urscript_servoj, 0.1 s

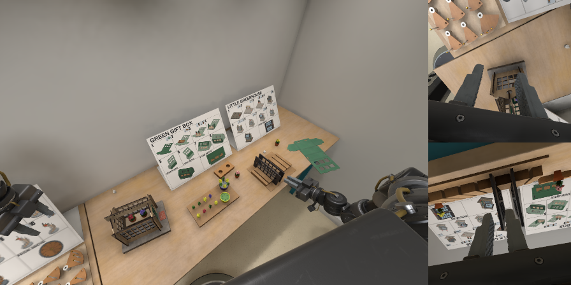R joints 25 63 -114 67 66 5 86, 420 -534 71, 90 27 -34, -29 96 0, 17. L joints 106 54 -115 114 -75 3 35, 460 382 295, 0 0 -100, 92 -38 0, 44. Torso joints 901. Base. Head -20 46. Camera 125 -28 799, 66 -24 -71, -35 -94 0
servoj([0.4356, 1.0954, -1.9830, 1.1736, 1.1533, 0.0873, 1.5075]) # right
rq_move(215) # right
servoj([1.8428, 0.9490, -2.0143, 1.9848, -1.3046, 0.0580, 0.6184]) # left
rq_move(152) # left
set_torso([0.901])
set_base([0.000, 0.000, 0.0000])
set_head([-0.3546, 0.7967])

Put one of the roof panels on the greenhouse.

servoj([0.4581, 1.0684, -1.9795, 1.1425, 1.1238, 0.0834, 1.5210]) # right
servoj([1.8450, 0.9492, -2.0137, 1.9856, -1.3065, 0.0600, 0.6191]) # left
set_torso([0.900])
set_base([0.000, 0.000, 0.0002])
